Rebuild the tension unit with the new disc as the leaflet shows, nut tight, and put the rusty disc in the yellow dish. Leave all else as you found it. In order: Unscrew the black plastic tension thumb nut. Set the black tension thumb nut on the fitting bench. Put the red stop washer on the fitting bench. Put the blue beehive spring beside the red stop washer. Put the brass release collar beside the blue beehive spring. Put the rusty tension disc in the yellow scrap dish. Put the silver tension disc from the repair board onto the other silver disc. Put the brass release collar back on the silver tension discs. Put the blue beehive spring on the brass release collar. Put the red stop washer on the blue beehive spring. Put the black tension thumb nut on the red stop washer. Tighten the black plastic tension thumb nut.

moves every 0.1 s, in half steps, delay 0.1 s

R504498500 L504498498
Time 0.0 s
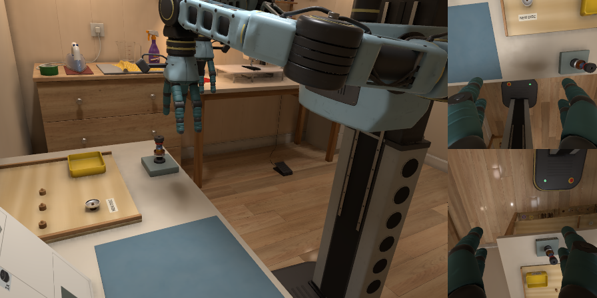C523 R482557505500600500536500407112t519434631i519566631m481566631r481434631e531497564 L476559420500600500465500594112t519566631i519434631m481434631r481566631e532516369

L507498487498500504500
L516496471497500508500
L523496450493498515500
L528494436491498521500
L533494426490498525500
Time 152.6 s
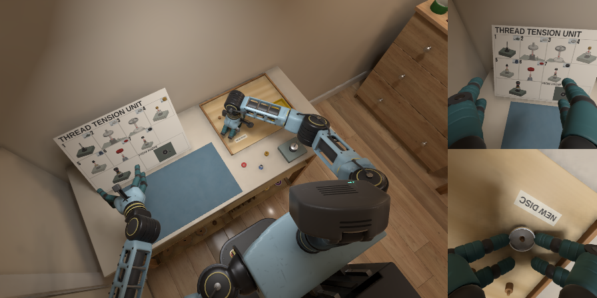C566 R511764398500600500451500413027t519478609i519521610m481519608r481483609e580704364 L420703315447547571580500560112t519566631i519434631m481434631r481566631e446677200

hold
hold
Rt500504498
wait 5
R504498500
hold
hold
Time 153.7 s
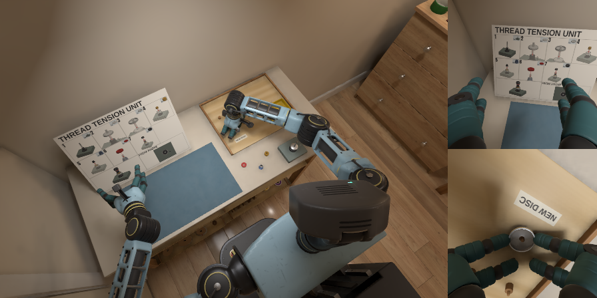C566 R511764398500600500451500413026t519478609i519521610m481517606r481487606e580704364 L420703315447547571580500560112t519566631i519434631m481434631r481566631e446677200

hold
R504494500
R504490500
R502486500
R504484500
R504484498
R504484498
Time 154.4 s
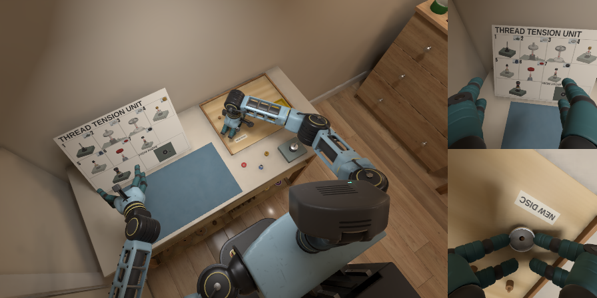C566 R511763398500600500451500413026t519478609i519521610m481517606r481487606e580703364 L420703315447547571580500560112t519566631i519434631m481434631r481566631e446677200

R504484498
R502482500
R502486500
hold
hold
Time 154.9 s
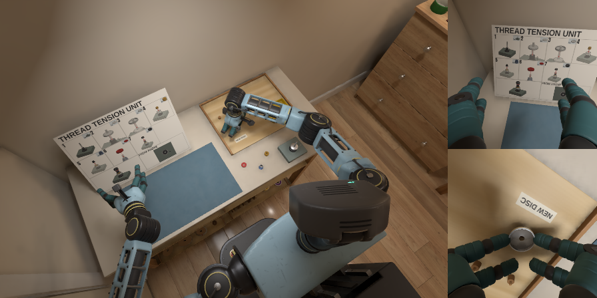C566 R512760398500600500451500413026t519478609i519521610m481517606r481487606e581702365 L420703315447547571580500560112t519566631i519434631m481434631r481566631e446677200

hold
R504492498
R504484498
R508476498
R510470496
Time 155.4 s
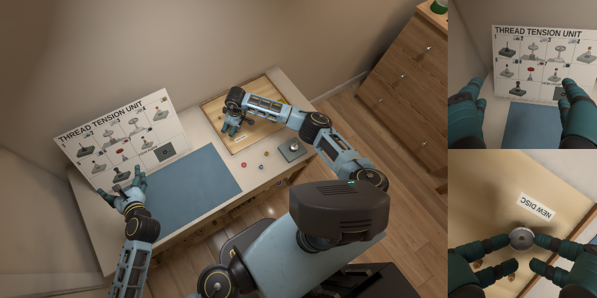C566 R512758398500600500451500413026t519478609i519521610m481517606r481487606e581702365 L420703315447547571580500560112t519566631i519434631m481434631r481566631e446677200

R514466494
R520462492
R528460490
R536456486
R546456482
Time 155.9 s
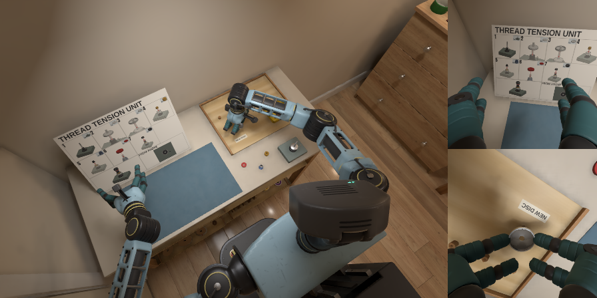C566 R515752397500600500451500413026t519478609i519521610m481517606r481487606e585700366 L420703315447547571580500560112t519566631i519434631m481434631r481566631e446677200

R554456478
R560460474
R564468470
R568476470
R572480470
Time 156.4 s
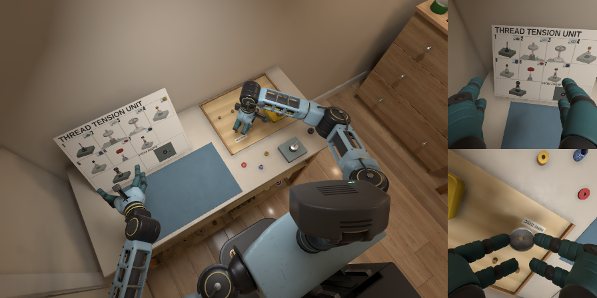C566 R525744392499600501451500413026t519478609i519521610m481517606r481487606e596699368 L420703315447547571580500560112t519566631i519434631m481434631r481566631e446677200

R576482470
R580484468
R582486468
R582488468
R584490468
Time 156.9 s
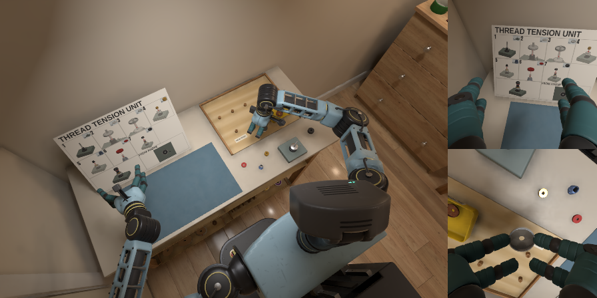C566 R539741387499600501451500413026t519478609i519521610m481517606r481487606e611699368 L420703315447547571580500560112t519566631i519434631m481434631r481566631e446677200

R584490468
R582494468
R580496470
R576498472
R572498472
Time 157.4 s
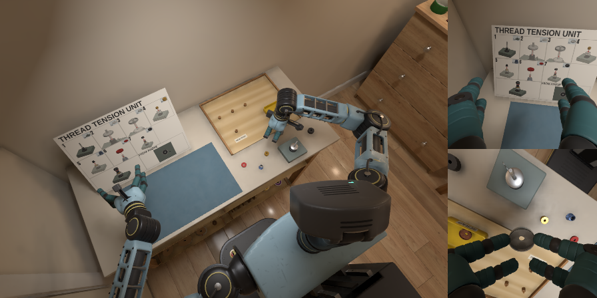C566 R555739381499600501451500413026t519478609i519521610m481517606r481487606e627697364 L420703315447547571580500560112t519566631i519434631m481434631r481566631e446677200

R568498476
R562500476
R558502478
R552506478
R544512482
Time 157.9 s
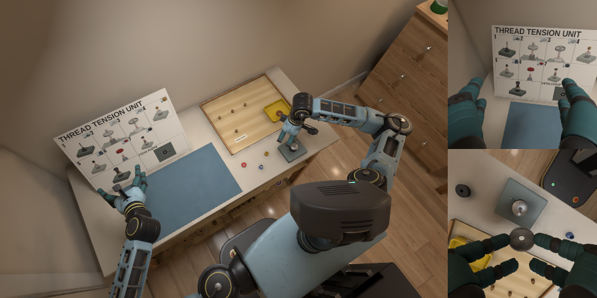C566 R567739377499600500451500413026t519478609i519521610m481517606r481487606e640692358 L420703315447547571580500560112t519566631i519434631m481434631r481566631e446677200

R532516486
R520520490
R510520494
hold
R502508498
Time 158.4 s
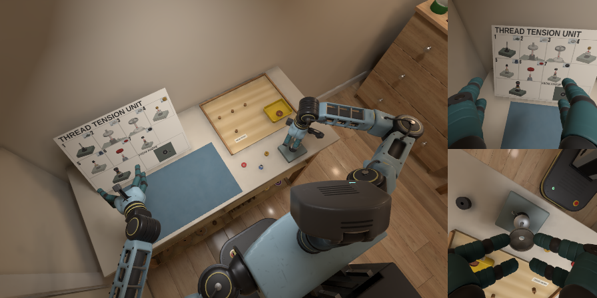C566 R572743375500600500451500413026t519478609i519521610m481517606r481487606e646689354 L420703315447547571580500560112t519566631i519434631m481434631r481566631e446677200

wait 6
R500500498
hold
hold
R498502500
R498504500
hold
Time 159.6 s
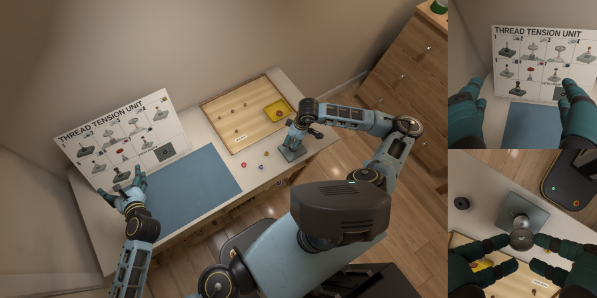C566 R572744374500600500451500413026t519478609i519521610m481517606r481487606e646690354 L420703315447547571580500560112t519566631i519434631m481434631r481566631e446677200

R500504500
hold
hold
hold
hold
R502502498
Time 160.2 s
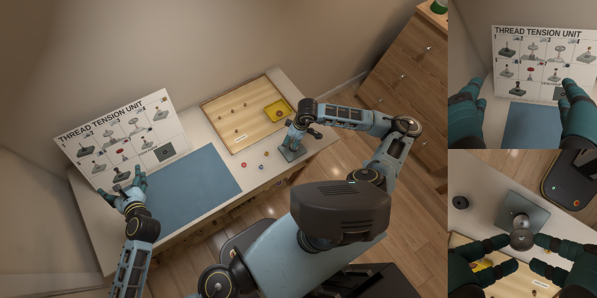C566 R572745375500600500451500413026t519478609i519521610m481517606r481487606e646690354 L420703315447547571580500560112t519566631i519434631m481434631r481566631e446677200

hold
R502504498
hold
hold
hold
hold
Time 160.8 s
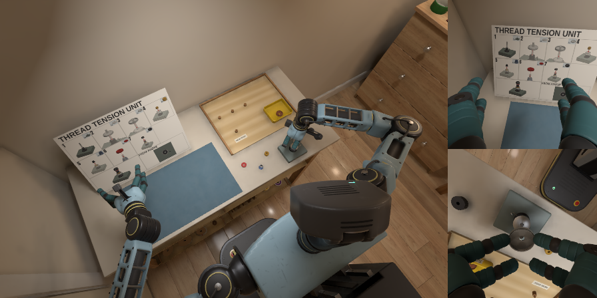C566 R572745375500600500451500413026t519478609i519521610m481517606r481487606e646690354 L420703315447547571580500560112t519566631i519434631m481434631r481566631e446677200

hold
R500502498
hold
R500504498
R502504500
R502504500
R502506500
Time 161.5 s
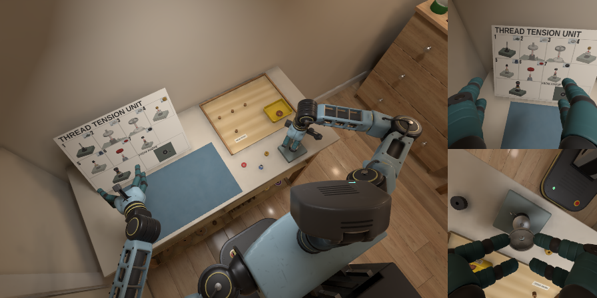C566 R572746375500600500451500413026t519478609i519521609m481517606r481487606e646690354 L420703315447547571580500560112t519566631i519434631m481434631r481566631e446677200

hold
R500504498
R500504498
hold
R500504498
